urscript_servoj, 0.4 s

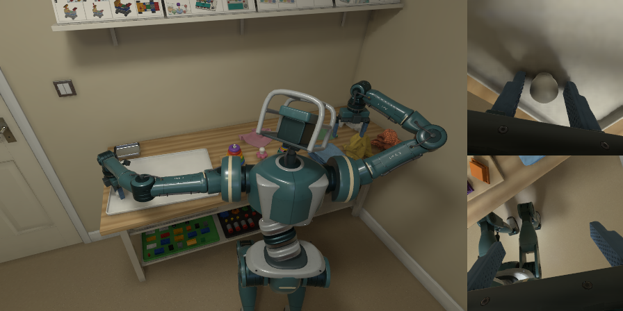R joints 0 122 39 115 -44 105 -137, 285 -304 289, 0 0 -100, 0 -100 0, 110. L joints 79 106 -85 62 -85 87 -90, 183 756 23, 0 0 -100, -72 -70 0, 50. Torso joints 256. Base. Camera -729 186 909, 81 2 -59, 1 -100 -1
servoj([0.0002, 2.1223, 0.6735, 2.0013, -0.7619, 1.8379, -2.3971]) # right
rq_move(0) # right
servoj([1.3801, 1.8585, -1.4788, 1.0839, -1.4801, 1.5156, -1.5721]) # left
rq_move(138) # left
set_torso([0.256])
set_base([0.000, 0.000, 0.0000])

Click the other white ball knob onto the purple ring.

servoj([1.3794, 1.8580, -1.4782, 1.0850, -1.4801, 1.5156, -1.5703]) # left
rq_move(239) # left
set_base([0.000, 0.000, 0.0001])
